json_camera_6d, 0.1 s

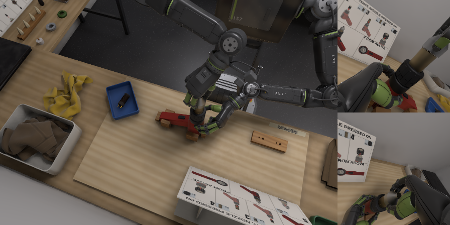R 102 -39 769, 5 43 90, -83 52 -20, 32, tips 15 22 124, 24 69 125, 6 69 125, -10 43 56, -22 41 51. L 116 25 905, -92 10 37, 7 -91 42, 53, tips 15 -14 124, 23 -80 126, 6 -82 125, -10 -43 56, -22 -42 51. Camera 962, -4 -42 -91
{"right": {"position": [0.102, -0.039, 0.769], "rotation": [0.551, 0.741, -0.384, -0.833, 0.516, -0.201], "gripper": 0.032, "thumb": [0.015, 0.022, 0.124], "index": [0.024, 0.069, 0.125], "middle": [0.006, 0.069, 0.125], "ring": [-0.010, 0.043, 0.056], "little": [-0.022, 0.041, 0.051]}, "left": {"position": [0.116, 0.025, 0.905], "rotation": [-0.379, -0.410, -0.830, 0.070, -0.907, 0.416], "gripper": 0.053, "thumb": [0.015, -0.014, 0.124], "index": [0.023, -0.080, 0.126], "middle": [0.006, -0.082, 0.125], "ring": [-0.010, -0.043, 0.056], "little": [-0.022, -0.042, 0.051]}}

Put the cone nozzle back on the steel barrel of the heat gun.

{"right": {"position": [0.103, -0.037, 0.774], "rotation": [0.551, 0.739, -0.388, -0.833, 0.516, -0.199], "gripper": 0.017, "thumb": [0.018, 0.055, 0.112], "index": [0.021, 0.051, 0.119], "middle": [0.006, 0.052, 0.119], "ring": [-0.010, 0.042, 0.056], "little": [-0.021, 0.041, 0.051]}, "left": {"position": [0.116, 0.025, 0.905], "rotation": [-0.377, -0.412, -0.829, 0.070, -0.906, 0.418], "gripper": 0.038, "thumb": [0.014, -0.034, 0.120], "index": [0.023, -0.070, 0.125], "middle": [0.006, -0.071, 0.123], "ring": [-0.010, -0.043, 0.056], "little": [-0.021, -0.041, 0.052]}}
